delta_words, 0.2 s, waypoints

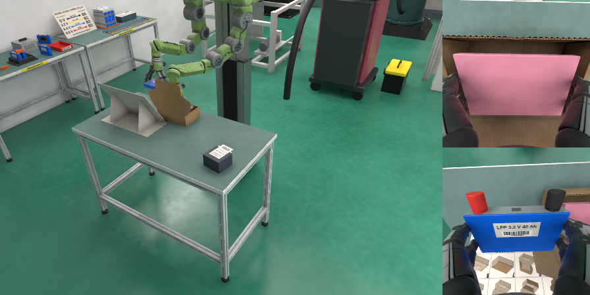R -482 999 2196, -12 98 -18, 83 0 -56, 126, tips 19 -78 143, 18 81 142, -18 80 143, -18 -77 144. L -324 1106 2039, 1 100 1, 83 0 -55, 126, tips 18 92 135, 18 -93 135, -18 -92 135, -18 93 135. Base. Camera 1182, -2 58 82, 100 3 0

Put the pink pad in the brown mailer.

R right 1 up 2 tipleft 1t500535507i500440507m500435505r500564504 L left 5 down 50 near 5 tipnear 1t500493504i500508505m500513507r500490506 B500500500
